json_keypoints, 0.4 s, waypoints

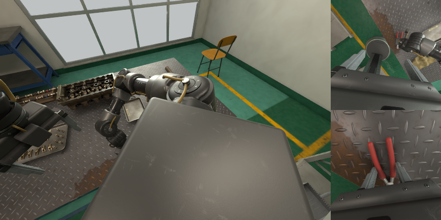R 381 -211 15, 0 -1 -100, 20 -98 1, 52. L 380 -76 453, 0 0 -100, 0 -100 0, 110. Camera 74 -71 751, 20 -58 -79, -95 -32 0
{"right": {"points": [380.5, -210.5, 135.2, 373.6, -175.9, 15.0, 387.7, -246.3, 15.4]}, "left": {"points": [379.5, -76.1, 572.9, 379.5, -141.0, 452.9, 379.5, -11.0, 453.0]}}

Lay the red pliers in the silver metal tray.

{"right": {"points": [385.8, -221.7, 177.6, 380.8, -191.6, 57.5, 391.3, -252.5, 57.7]}, "left": {"points": [379.5, -75.9, 573.1, 379.5, -140.9, 453.0, 379.5, -10.9, 453.1]}}
